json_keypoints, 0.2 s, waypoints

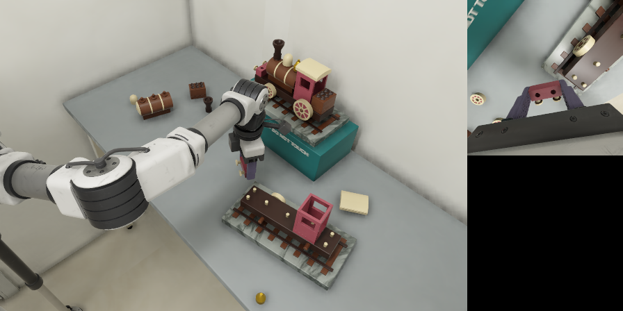R 759 -189 98, 0 0 -100, -37 -93 0, 55. Base. Camera 372 -666 813, 39 55 -74, 81 -58 0
{"arm": {"points": [757.9, -188.7, 217.8, 772.4, -153.8, 97.8, 744.6, -224.0, 97.7]}, "base": [0.0, 0.0, 0.000]}

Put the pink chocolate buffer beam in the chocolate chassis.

{"arm": {"points": [734.8, -231.8, 235.2, 763.0, -212.7, 115.3, 707.5, -250.9, 115.1]}, "base": [-0.7, -0.1, 0.000]}
